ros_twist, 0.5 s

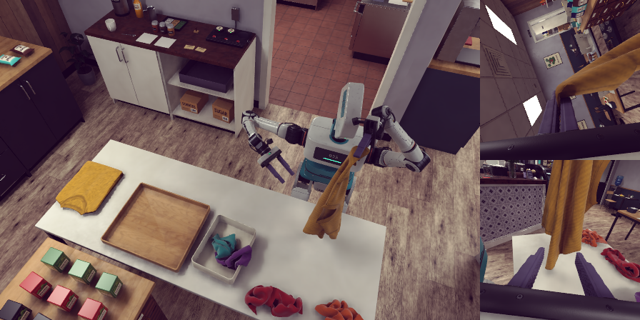R 335 -197 325, 40 84 -37, 90 -43 -1, 64. L 486 70 774, 98 -21 -6, -1 22 -98, 4. Base. Camera 1392 -43 1721, -59 -23 -77, -36 93 -1

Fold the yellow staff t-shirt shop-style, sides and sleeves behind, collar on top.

right_twist: {linear: {x: 0.000, y: 0.000, z: 0.000}, angular: {x: 0.00, y: 0.00, z: 0.00}}
right_gripper: {position: 0.064}
left_twist: {linear: {x: 0.005, y: 0.006, z: -0.002}, angular: {x: -0.68, y: 0.16, z: 0.20}}
left_gripper: {position: 0.000}
cmd_vel: {linear: {x: 0.000, y: 0.000}, angular: {z: 0.000}}
